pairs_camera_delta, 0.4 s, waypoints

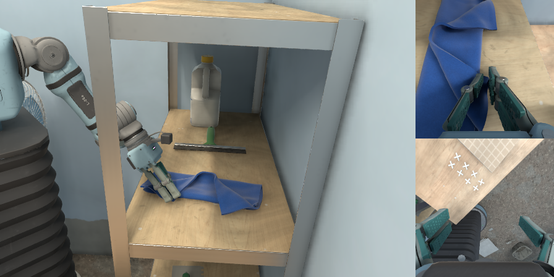R -405 271 324, -4 90 43, -73 27 -63, 120. L -94 137 794, 53 83 17, -16 30 -94, 15. Camera 647, 4 -90 -43

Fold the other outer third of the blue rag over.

R: position x=+2 y=-1 z=+1 rotation rx=-0.1 ry=-0.1 rz=+0.0 | L: position x=+5 y=+0 z=+10 rotation rx=+0.5 ry=-0.2 rz=+0.3 grip=-12
